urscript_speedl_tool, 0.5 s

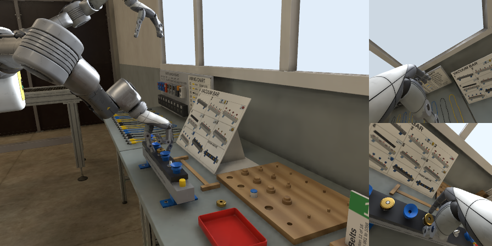R -98 317 916, 0 100 1, 99 0 15, 21, tips 14 25 134, 17 77 136, 7 47 80, -11 43 71. L -159 -91 1338, 0 100 0, -84 0 -54, 104, tips 9 10 133, 25 -112 135, 6 -113 135, -11 -113 131. Camera 415, -1 24 97, 100 5 0

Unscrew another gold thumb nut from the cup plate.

speedl(in_tool([-0.001, -0.001, 0.001, -0.01, -0.01, 1.11]), a=5) # right
rq_move(203) # right
set_thumb([0.000, 0.000, 0.000]) # right
set_index([0.000, 0.000, 0.000]) # right
set_middle([0.000, 0.000, 0.000]) # right
set_ring([0.000, 0.000, 0.000]) # right
speedl(in_tool([0.001, 0.000, 0.000, 0.00, 0.00, 0.00]), a=5) # left
rq_move(0) # left
set_thumb([0.000, 0.000, 0.000]) # left
set_index([0.000, 0.000, 0.000]) # left
set_middle([0.000, 0.000, 0.000]) # left
set_ring([0.000, 0.000, 0.000]) # left
